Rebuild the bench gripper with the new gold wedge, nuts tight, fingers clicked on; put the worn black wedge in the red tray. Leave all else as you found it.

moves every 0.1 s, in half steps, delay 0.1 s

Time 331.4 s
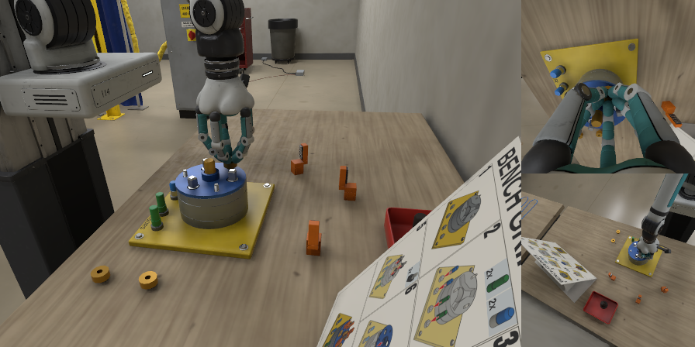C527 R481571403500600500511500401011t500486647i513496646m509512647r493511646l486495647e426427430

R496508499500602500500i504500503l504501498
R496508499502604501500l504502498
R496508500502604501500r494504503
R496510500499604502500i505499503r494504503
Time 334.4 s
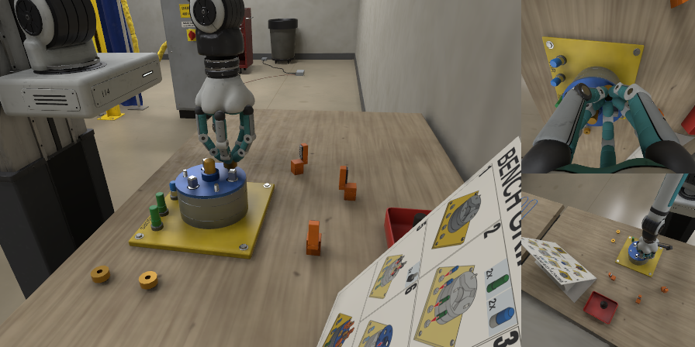C527 R481571403500600500556500417012t500486647i514496647m509512647r492512647l487496647e425427430

R498500499500398500500
R498498499500398500500
R498498499500400500500
R497498501500400500500
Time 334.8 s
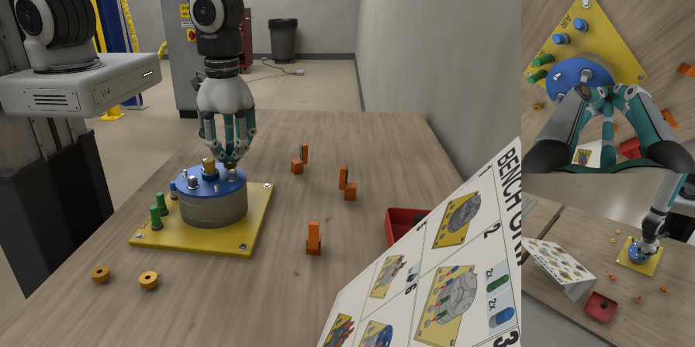C527 R481571403500600500600500490012t500486647i514496647m509512647r492512647l487496647e425427430

R497498501500400500500
R498500499500398500500
R496500499500398500500
R496498499500400500500
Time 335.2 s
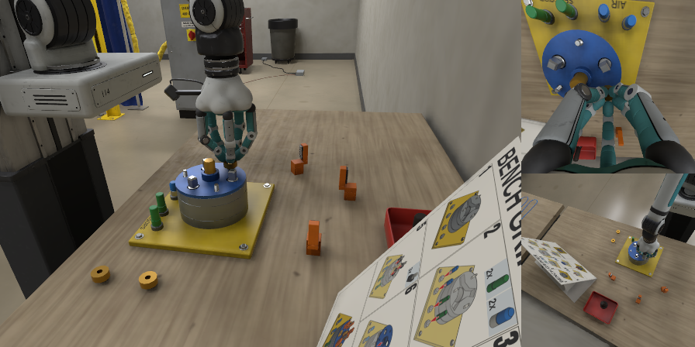C527 R481571403500600500577500563012t500486647i514496647m509512647r492512647l487496647e425427430

R498498499500400500500
R498498499500400500500
R498500499500400500500
R498500499500398500500
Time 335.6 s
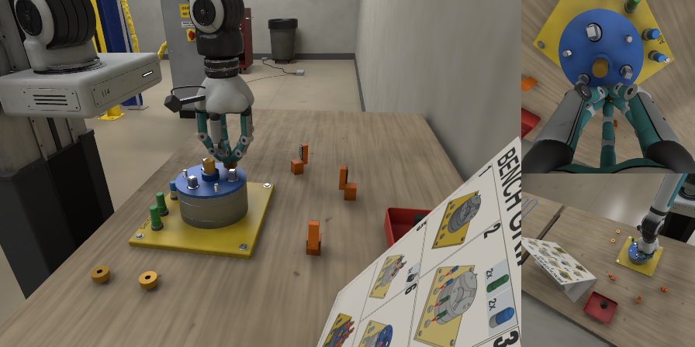C527 R481571403500600500521500598012t500486647i514496647m509512647r492512647l487496647e425427430

R498498499500398500500
R498498499500400500500
R498498499501402498500
R497508501501430498500
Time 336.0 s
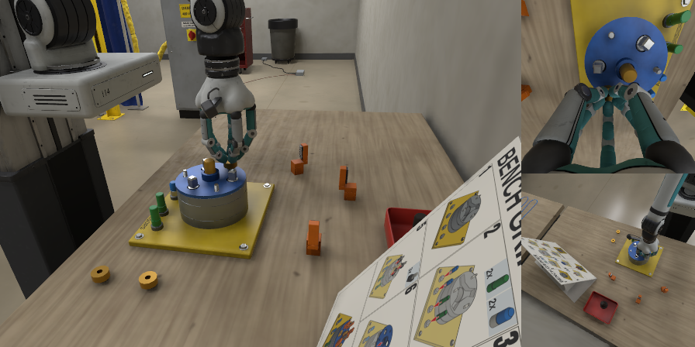C527 R481571403499600500446500584012t500486647i514496647m509512647r492512647l487496647e425427430

R497518501
R496518499500526500500
R496518499499572502500i499500499l498500501
R496518499499596502500m499499500
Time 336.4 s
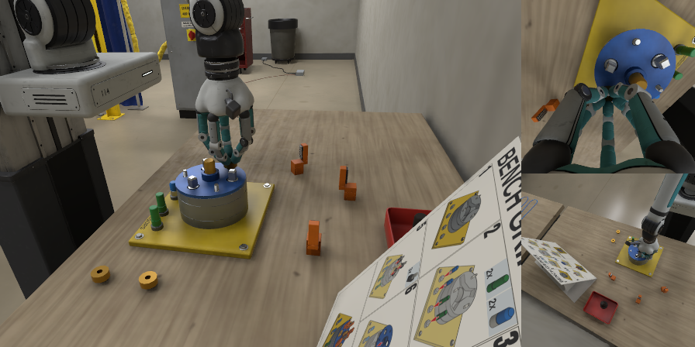C527 R481571403501600500429500570013t500486647i514496647m509512647r491512647l488496646e426427430

R496516500502602501500m498499500l498499502
R496516499502604501500
R496516499499604502500i499501500m498499500
R496516500499604502500t500499500l498499503
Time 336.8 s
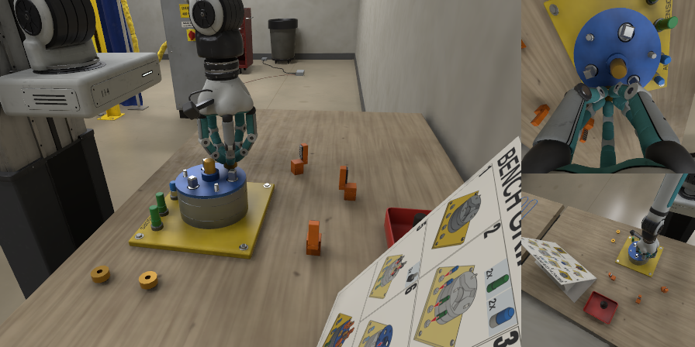C527 R481571403500600500505500600013t500486647i514495646m509512647r491512647l488496645e426427430

R496516500500604500500m497498499
R496516499502604501500l497499503
R496518500502604501500
R496518500501604503500i498501499m496498499l496498503
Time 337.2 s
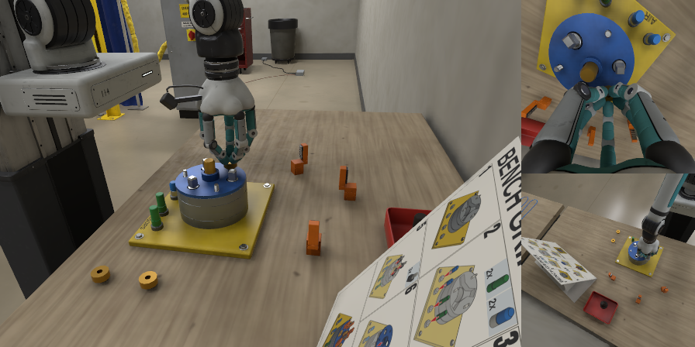C527 R481571403501600500574499567013t500485647i514495647m510512647r491512647l488496646e426427430

R496516500501602503500t500501500
R496516500502602501500l495498503
R496518500502604501500m495499498
R496516500502604501500m495499498l495498504
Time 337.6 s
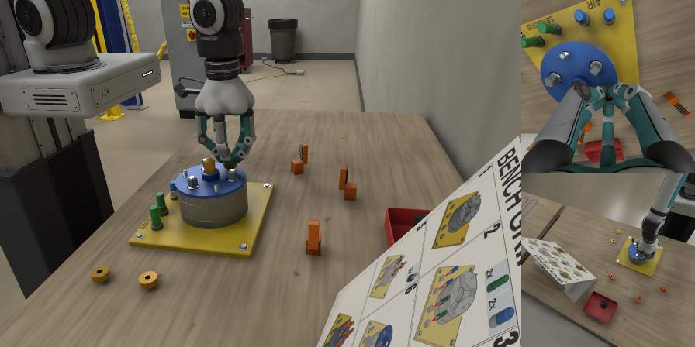C527 R481571403501600499600499506013t500486647i514495647m510511647r491512647l488496646e426427430

R496516500502604501500i498502499
R497516501502604501500m494499498l494498504
R497516501502604501500l494497504
R497516501502604501500i497503499
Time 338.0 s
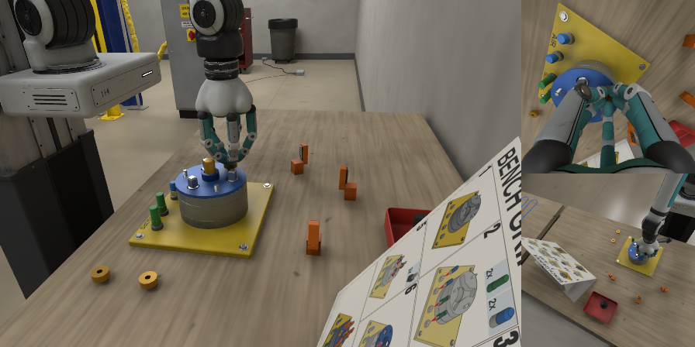C527 R481571403500600500568500427013t500486647i514493647m508512647r492512647l488499646e426427430

R498516499500604500500i497505498m496497498l494493504
R497516501500604500500i497506498l494493505
R497516501501604498500l494492505
R497516501501604498500i498507498l494488505
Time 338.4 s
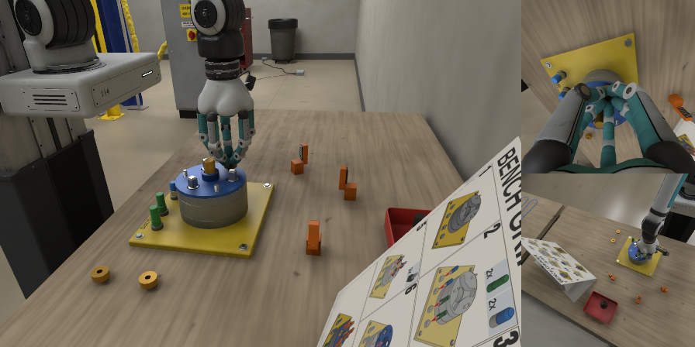C527 R481571403500600500507500400013t500486647i513493647m507512647r492514647l487502645e426428430

R497516501500604500500i498508498l494486505
R497516503502606501500i498509498m498498498r500496499l494484506
R497516503500606500500t500499500l493484506
R497516501500604500500l491486506
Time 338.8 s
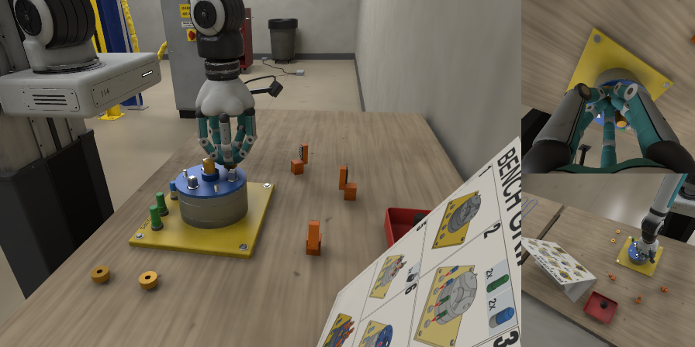C527 R481572403500600500435500424013t500486647i513497646m509511647r492514647l488501645e426428429

R497516501500604500500l491485506
R497516501500604500500l490484506
R499516502500602500500m498499499l490483506
R499516502500570500500l489482506
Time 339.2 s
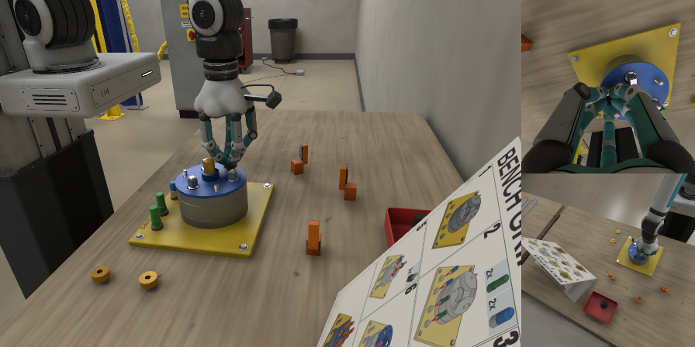C527 R481572403500600500400500501012t500486646i513497646m508511646r492513647l489500645e426427430

R499516502500528500500l489482506
Rm499500500l488482507
R499516502501504503500t500500501m501500501r498497500l488482507
hold
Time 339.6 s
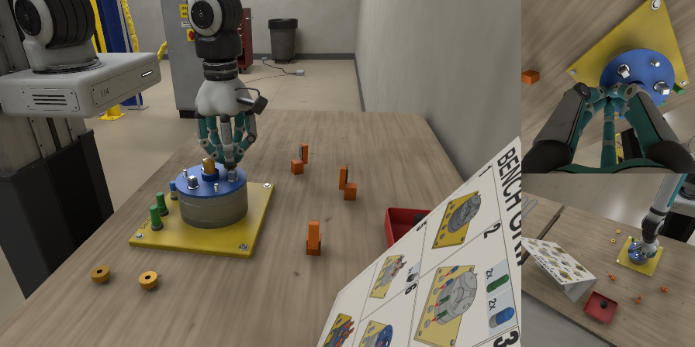C527 R481572403501600500402501521012t500486646i513495647m507511646r493513647l489498645e426427430

Ri498507498r498497499l487481507
R499514502500502500500t500499500i499507498m501501500l486481507
R499508502t500495500i502505498m503504500r495501499l481479507
R500496500t500490500i506502498m505507500r494505499l476480506
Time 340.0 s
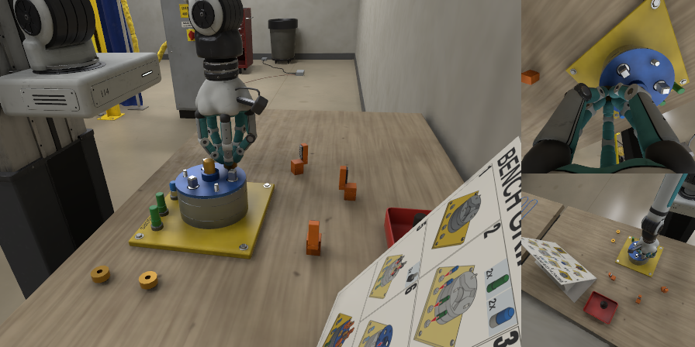C527 R481571403500600500402500522012t500486647i514497647m508511647r491512647l489496645e426427430

R502476501t500487500i510498499m506508500r494510501l471480505
R500458500500500500500t500493500i509494501r496508501l487498500
R487454489500472500500i506494502m503504500l504510497
R472464472500436500500i502495501l510513496
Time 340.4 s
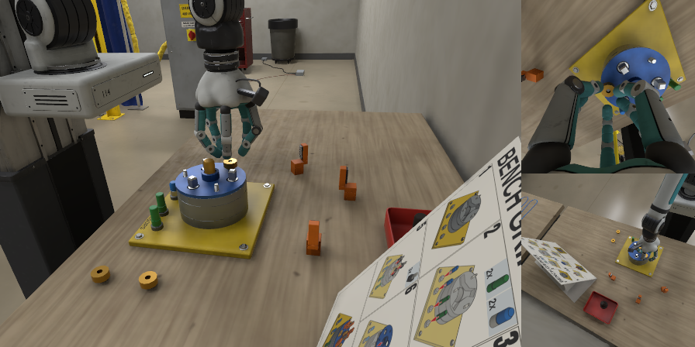C527 R481566403500600500402500522032t500474647i522497645m514518647r485518646l465477651e422426432

R463480462500420500500r500501500l509510497
R462492460500418500500l505506498
R462498458500416500500l502503499
R462500458500416500500
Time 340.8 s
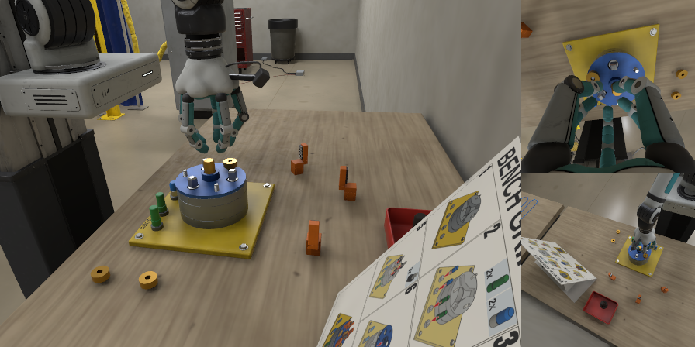C527 R474561396500600500406500467035t500474647i524492646m515520647r485520647l475491647e415424432

R460500459499418502500
R460500459497418501500
R462500460498416499500
R462500460500416500500
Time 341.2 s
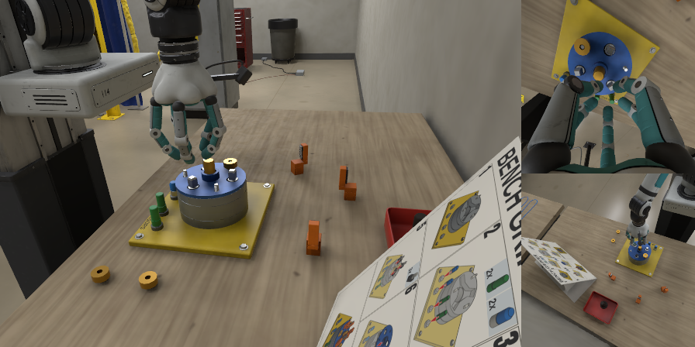C527 R465561385500600500451500413035t500474647i524492646m515520647r485520647l476492647e412423429

R462500460500418500500
R462500460500418500500
R462500460499416502500
R462500460497416501500
